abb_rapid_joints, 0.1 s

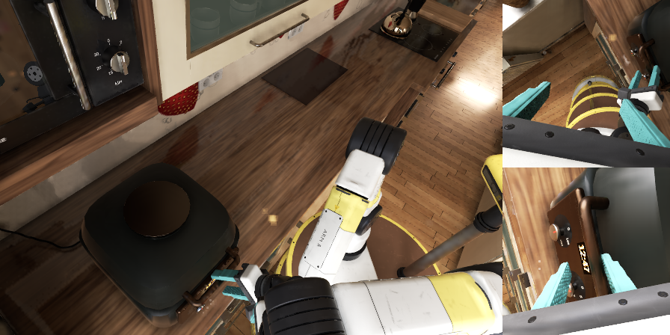R joints -35 20 15 120 -67 62 42, 525 44 165, 61 -35 -71, 52 -51 69, 50. L joints -2 5 -5 73 -9 102 -4, 485 248 413, 0 0 -100, 0 -100 0, 110. Camera 594 305 1005, -17 -60 -78, -98 10 14
T_ROB_R: MoveAbsJ [-35.3,19.9,14.7,120.0,-67.2,61.9,42.0], vmax, fine, tool0;
T_ROB_R: g_MoveTo 50.0;
T_ROB_L: MoveAbsJ [-2.3,4.6,-4.5,73.3,-9.0,101.6,-4.1], vmax, fine, tool0;
T_ROB_L: g_MoveTo 110.0;

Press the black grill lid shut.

T_ROB_R: MoveAbsJ [-36.3,17.5,15.9,118.9,-64.1,64.6,39.4], vmax, fine, tool0;
T_ROB_R: g_MoveTo 90.0;
